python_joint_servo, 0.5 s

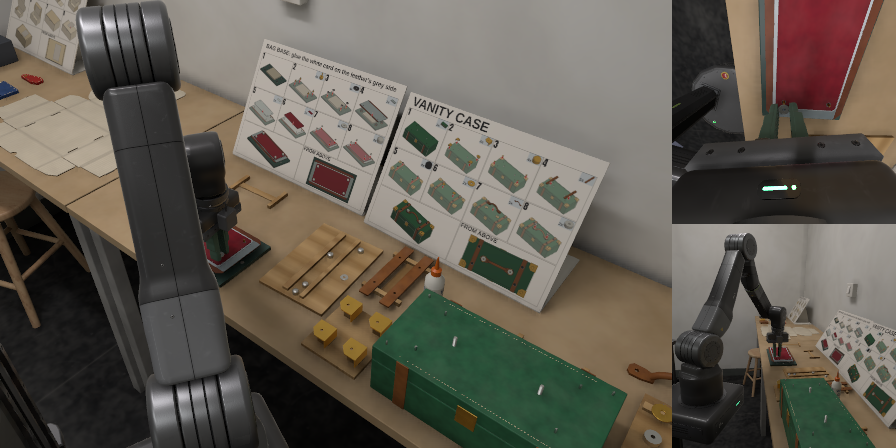R joints -78 40 94 0 46 137, 218 439 54, 0 -1 -100, 85 53 0, 15. Torso joints 426. Base. Camera 9 -428 834, 37 68 -64, 88 -48 0
arm.servo_j([-1.364, 0.703, 1.646, -0.003, 0.797, 2.384])
arm.gripper.move(0.015)
torso.move(0.426)
base.move(0.000, 0.000, 0.000)

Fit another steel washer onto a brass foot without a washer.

arm.servo_j([-1.370, 0.714, 1.641, 0.001, 0.787, 2.388])
arm.gripper.move(0.012)
